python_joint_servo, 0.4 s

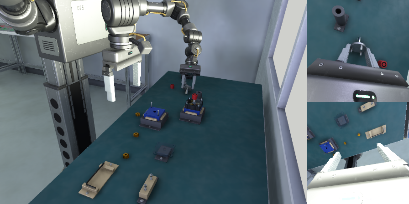R joints 117 38 -108 106 -84 20 156, 510 -287 256, 0 0 -100, 0 -100 0, 110. L joints 88 61 -122 106 -28 11 56, 480 304 30, 15 -57 -81, -97 -25 -1, 44. Torso joints 780. Base. Camera 864 -739 515, -44 77 -47, 86 50 1
right.servo_j([2.041, 0.665, -1.880, 1.851, -1.461, 0.349, 2.718])
right.gripper.move(0.110)
left.servo_j([1.537, 1.070, -2.126, 1.844, -0.483, 0.185, 0.983])
left.gripper.move(0.044)
torso.move(0.780)
base.move(0.000, 0.000, 0.000)

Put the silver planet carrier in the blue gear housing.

left.servo_j([1.602, 1.085, -2.146, 1.918, -0.513, 0.096, 0.626])
left.gripper.move(0.034)
